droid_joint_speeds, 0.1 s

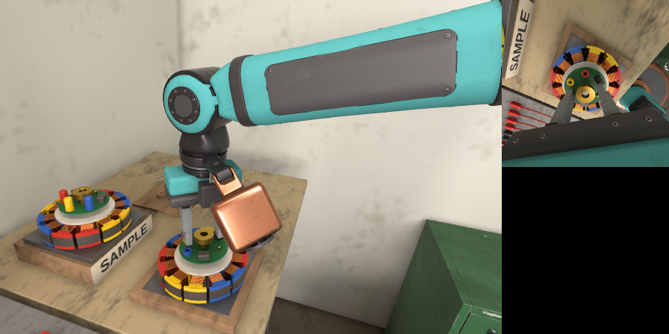R joints -9 -15 121 0 74 -140, 489 66 98, 0 0 -100, -51 -86 0, 43. Base. Camera 215 364 408, 49 -77 -42, -83 -56 6

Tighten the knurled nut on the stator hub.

[0.00, 0.00, 0.00, 0.01, -0.01, -0.62, 0.61, 0.000, 0.000, 0.00]
